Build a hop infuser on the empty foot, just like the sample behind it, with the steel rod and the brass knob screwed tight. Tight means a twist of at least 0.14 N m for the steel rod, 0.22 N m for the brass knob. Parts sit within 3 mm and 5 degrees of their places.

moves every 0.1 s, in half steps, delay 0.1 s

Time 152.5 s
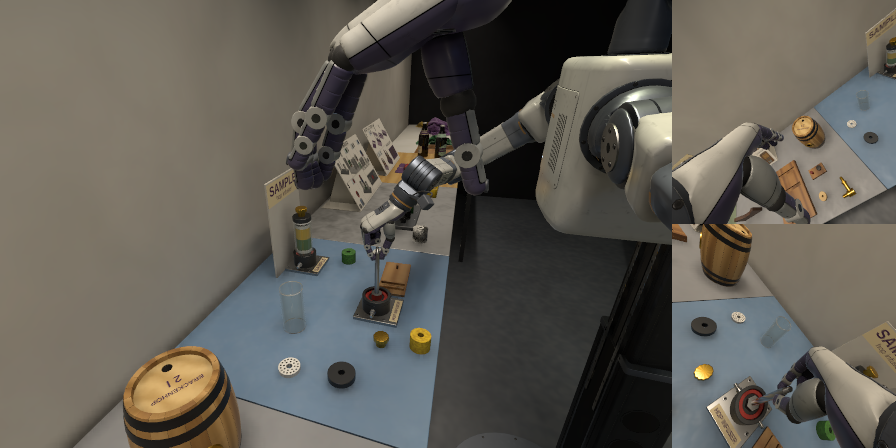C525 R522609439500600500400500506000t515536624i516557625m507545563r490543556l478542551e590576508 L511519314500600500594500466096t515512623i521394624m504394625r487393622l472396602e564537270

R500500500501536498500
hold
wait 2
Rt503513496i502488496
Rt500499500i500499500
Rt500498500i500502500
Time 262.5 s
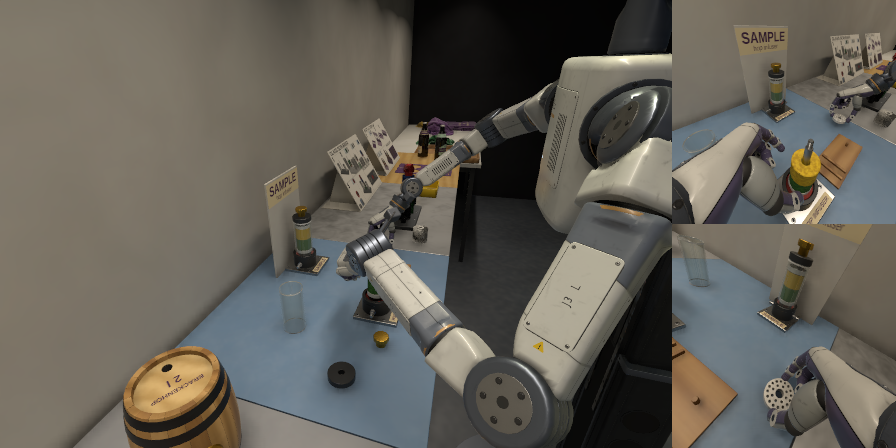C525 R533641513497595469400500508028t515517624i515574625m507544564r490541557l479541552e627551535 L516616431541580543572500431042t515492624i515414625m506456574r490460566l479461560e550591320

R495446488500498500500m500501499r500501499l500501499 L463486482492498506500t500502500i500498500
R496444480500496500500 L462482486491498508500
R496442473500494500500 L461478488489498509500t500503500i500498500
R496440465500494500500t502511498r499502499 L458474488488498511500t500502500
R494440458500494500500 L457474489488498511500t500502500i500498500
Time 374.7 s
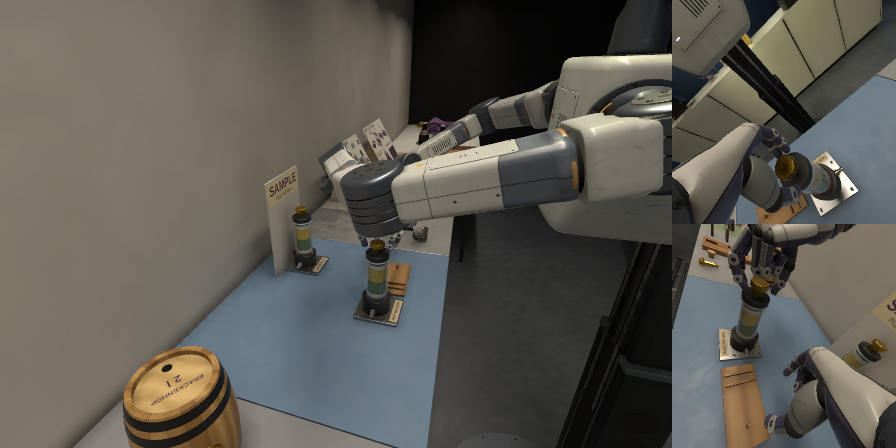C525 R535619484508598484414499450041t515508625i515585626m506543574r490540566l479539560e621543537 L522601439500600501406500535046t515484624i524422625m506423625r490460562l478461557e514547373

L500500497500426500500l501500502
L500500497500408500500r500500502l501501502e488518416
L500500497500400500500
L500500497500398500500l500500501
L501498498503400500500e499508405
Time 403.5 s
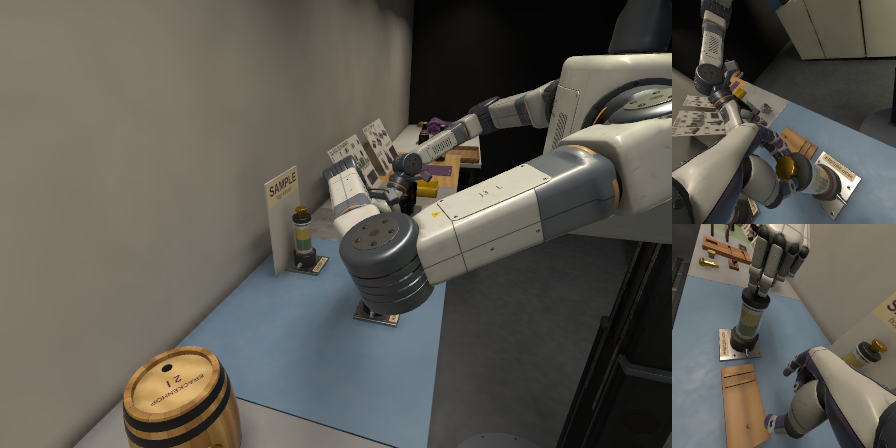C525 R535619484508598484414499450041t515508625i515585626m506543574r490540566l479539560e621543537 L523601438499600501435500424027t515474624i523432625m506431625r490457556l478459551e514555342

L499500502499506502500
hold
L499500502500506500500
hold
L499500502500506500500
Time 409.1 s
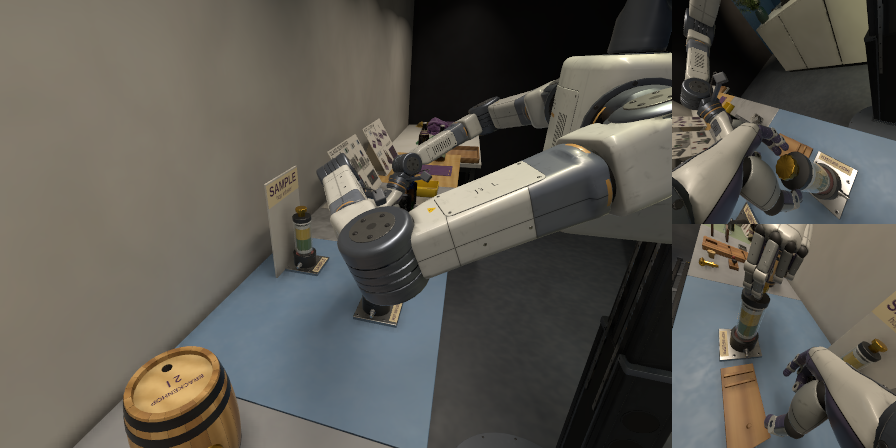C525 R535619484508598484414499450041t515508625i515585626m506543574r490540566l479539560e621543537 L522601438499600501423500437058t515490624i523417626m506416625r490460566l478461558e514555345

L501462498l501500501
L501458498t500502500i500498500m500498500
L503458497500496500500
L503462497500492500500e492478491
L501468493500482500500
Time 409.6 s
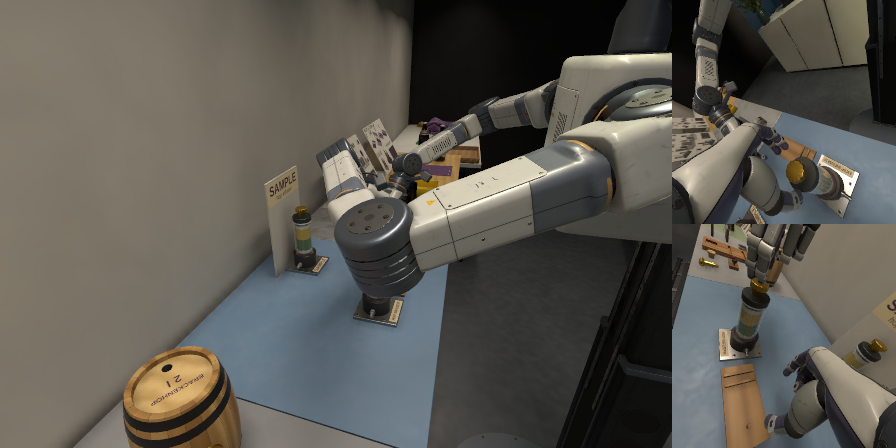C525 R535619484508598484414499450041t515508625i515585626m506543574r490540566l479539560e621543537 L523591438499600501424500435061t515491624i523415626m507415625r490460566l479461559e512550344

L503474487498474499500t500501500i500499500m500499500
L504478480498470499500
L504482474500470500500t500501500
L505484470500470500500
L506486465500470500500t500501500i500499500m500499500
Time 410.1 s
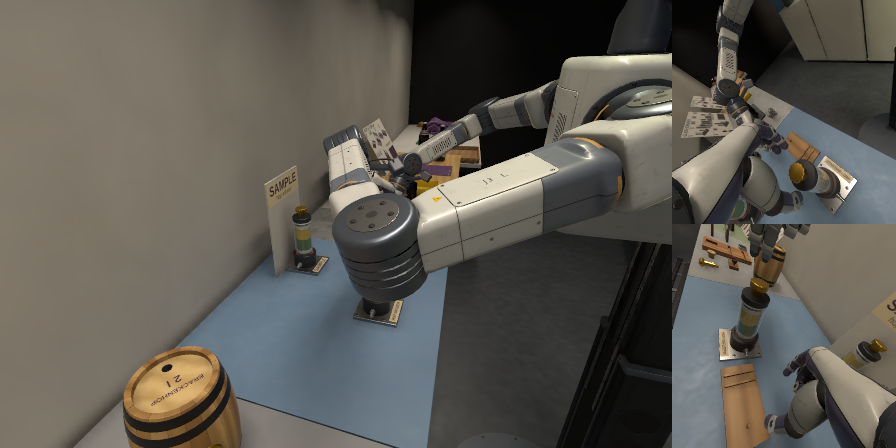C525 R535619484508598484414499450041t515508625i515585626m506543574r490540566l479539560e621543537 L523585433499600500441500419063t515492624i523414626m507414625r490460566l479461559e512548334

L506488465498470499500
L506492465500468497500t500501500
L506496468501470498500
L505498470500470500500t500501500i500499500m500499500
L505498473500470500500
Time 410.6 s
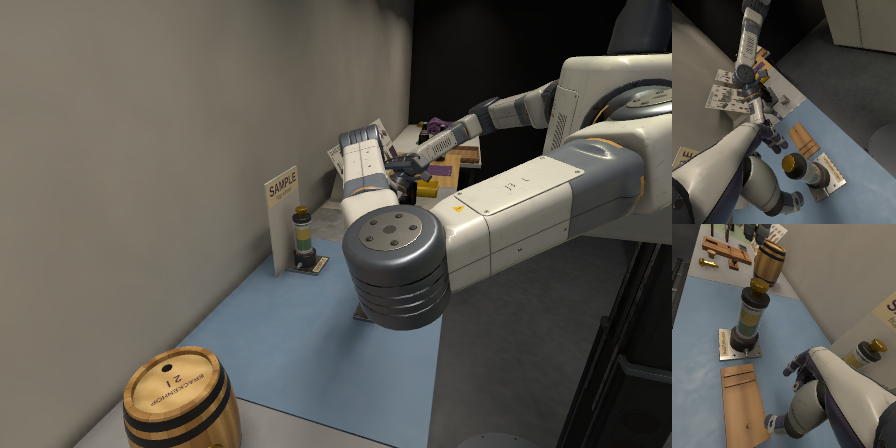C525 R535619484508598484414499450041t515508625i515585626m506543574r490540566l479539560e621543537 L525583425500600500465500406065t515493624i523413626m507413625r490460566l479461559e515546321

L505500473500470500500t500501500e512488461
L507500470500470500500
L509500465500470500500t500501500i500499500m500499500
L508502462500470500500
L507504464500470500500t500501500
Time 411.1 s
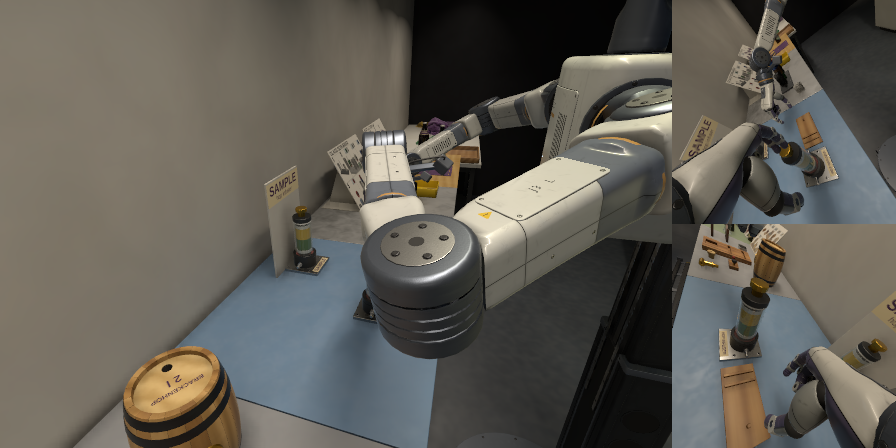C525 R535619484508598484414499450041t515508625i515585626m506543574r490540566l479539560e621543537 L527582417500600500492500400067t515494624i523412626m507412625r490460566l479461559e520544310

L509504465498470499500
L507502467498470499500t500501500i500499500
L506502468500472500500
L507504470500472500500
L506504471500476500500
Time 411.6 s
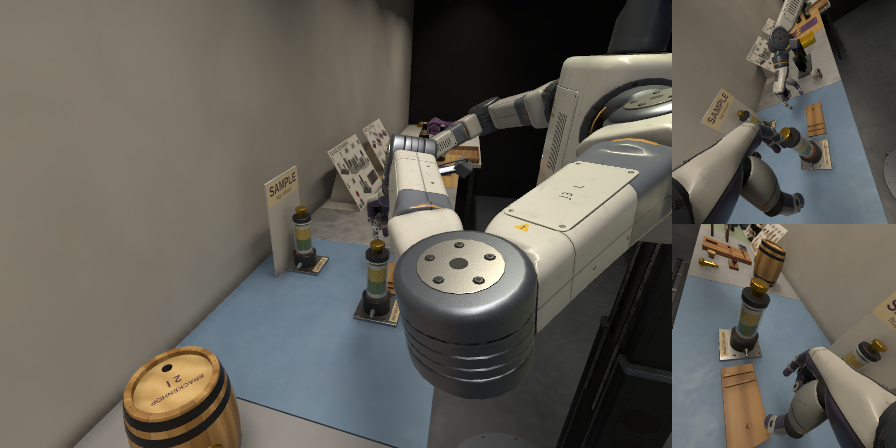C525 R535619484508598484414499450041t515508625i515585626m506543574r490540566l479539560e621543537 L529583408500600500518500402069t515495624i523411626m507412625r490460566l479461559e525544301

L505504473500480500500m500499500
L502502476499484502500
L504500483499488502500
L502500491
hold
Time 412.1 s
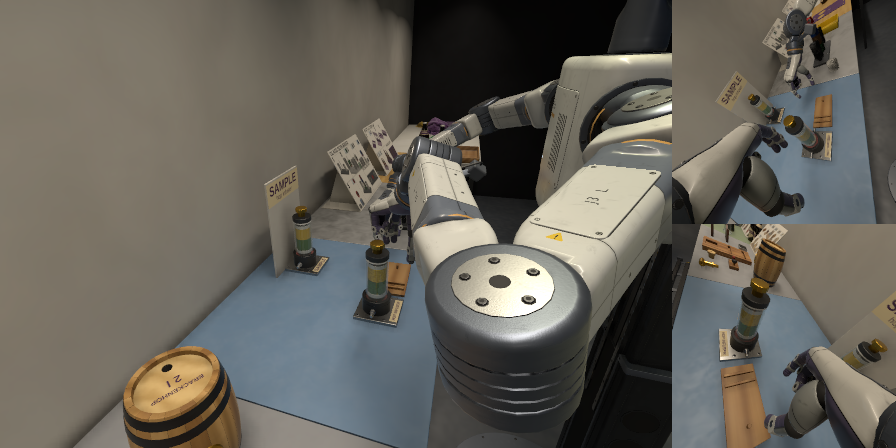C525 R535619484508598484414499450041t515508625i515585626m506543574r490540566l479539560e621543537 L530584402499600500533500406069t515495624i523411626m507411625r490460566l479461559e528543297

hold
R509490502t499499500
R522480505i500501500
R533470507t500499500
R542464507t500498500i500502500
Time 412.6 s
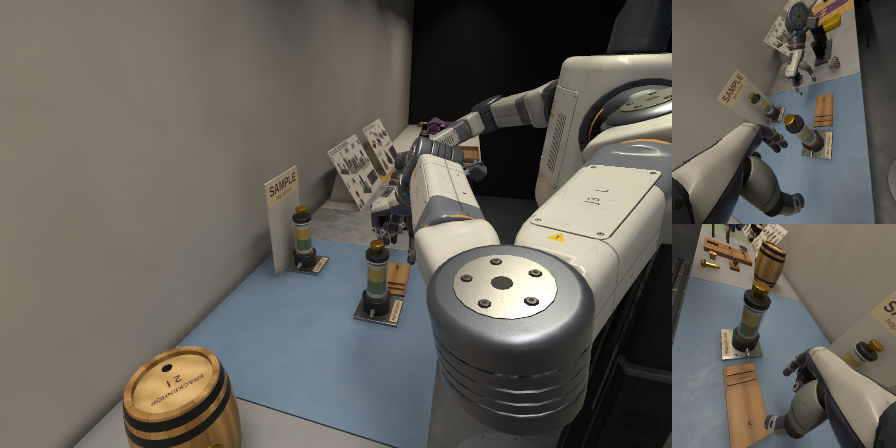C525 R539615485508598484414499450042t515508625i515586626m506543574r490540566l479539560e625540538 L530584402499600500533500406069t515495624i523411626m507411625r490460566l479461559e528543297

R543462508
R545466509500502500500
R540472508503508500500i500501500
R537478506507516501500t500499500
R537480506509520502500
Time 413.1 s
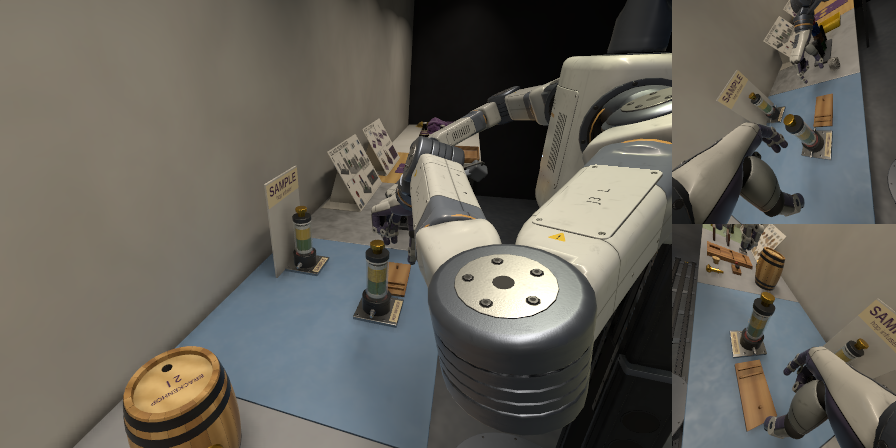C525 R550607487507599487411500455044t515506625i515587626m506543574r490540566l479539560e638534539 L530584402499600500533500406069t515495624i523411626m507411625r490460566l479461559e528543297

R537482506509522502500i500501500
R536482507509524502500
R533482507509522502500t500499500
R530486507509522502500
R530490507509522502500i500501500
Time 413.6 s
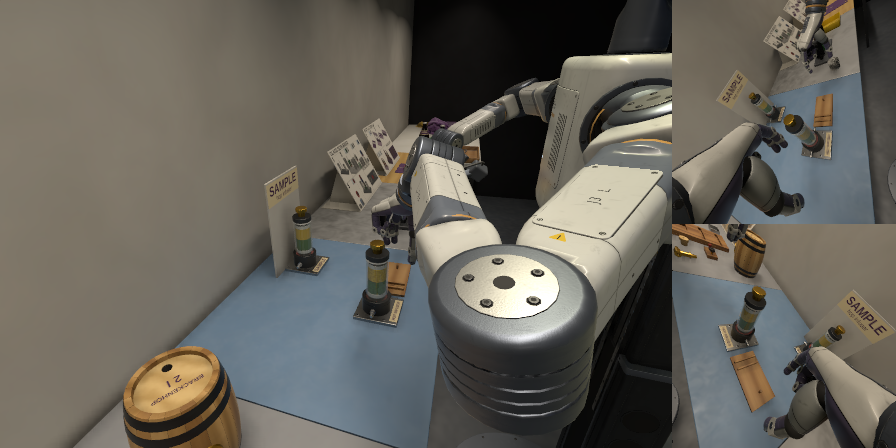C525 R558603489502600494404500474046t515505625i515588626m506543574r490540566l479539560e649529538 L530584402499600500533500406069t515495624i523411626m507411625r490460566l479461559e528543297

R528492508509522502500
R525494508507520501500
R519498506507516501500
R513500503504512501500
R507500501503506500500
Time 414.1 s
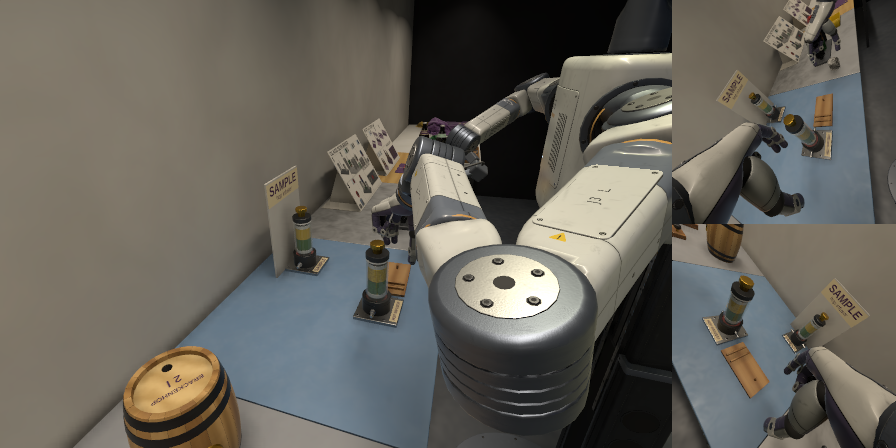C525 R564602491500600500401500490046t515505625i515589626m506543574r490540566l479539560e655527536 L530584402499600500533500406069t515495624i523411626m507411625r490460566l479461559e528543297

hold
hold
hold
hold
hold
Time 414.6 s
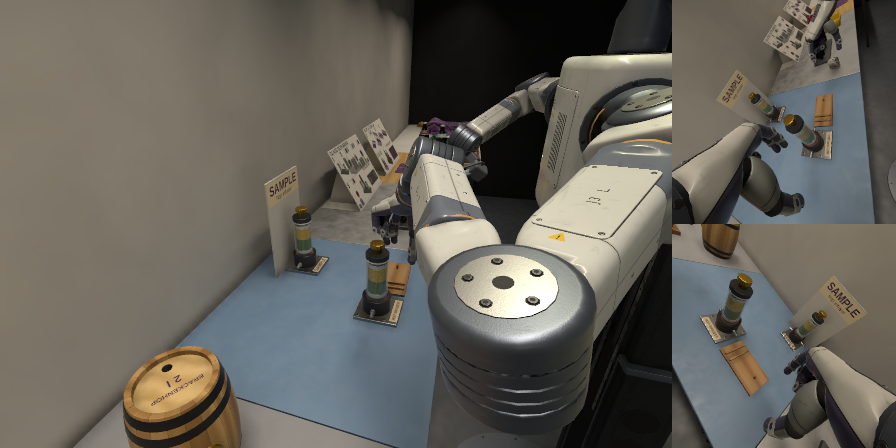C525 R564602491500600500400500490046t515505625i515589626m506543574r490540566l479539560e655527536 L530584402499600500533500406069t515495624i523411626m507411625r490460566l479461559e528543297

hold
hold
hold
hold
hold
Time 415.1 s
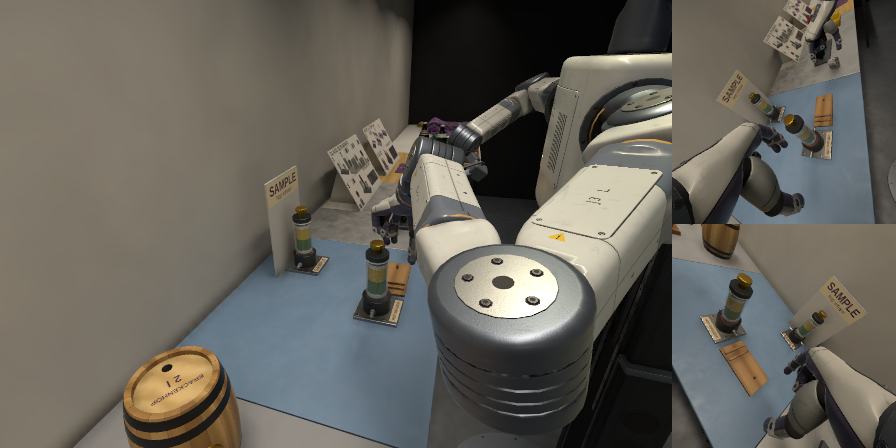C525 R564602491500600500400500490046t515505625i515589626m506543574r490540566l479539560e655527536 L530584402499600500533500406069t515495624i523411626m507411625r490460566l479461559e528543297

done
